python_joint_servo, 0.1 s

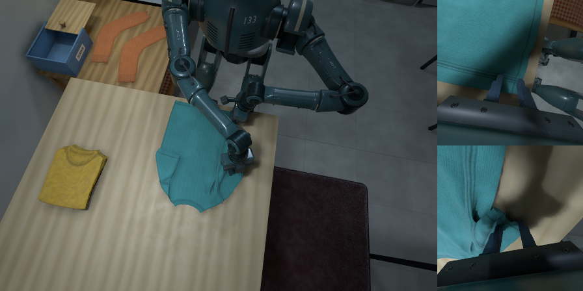R joints 85 -20 -92 37 -99 75 -151, 552 159 16, 20 11 -97, -50 87 -1, 34. L joints 88 46 -98 130 -97 66 -1, 329 84 18, 2 -29 -96, -100 -8 0, 31. Torso joints 261. Base. Camera 774 118 884, -33 -6 -94, -28 96 4
right.servo_j([1.482, -0.346, -1.610, 0.654, -1.726, 1.301, -2.644])
right.gripper.move(0.034)
left.servo_j([1.527, 0.810, -1.714, 2.278, -1.701, 1.159, -0.011])
left.gripper.move(0.031)
torso.move(0.261)
base.move(0.000, 0.000, 0.000)

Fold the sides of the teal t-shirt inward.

right.servo_j([1.475, -0.353, -1.607, 0.631, -1.719, 1.301, -2.661])
right.gripper.move(0.024)
left.servo_j([1.525, 0.810, -1.717, 2.277, -1.705, 1.157, -0.011])
left.gripper.move(0.021)
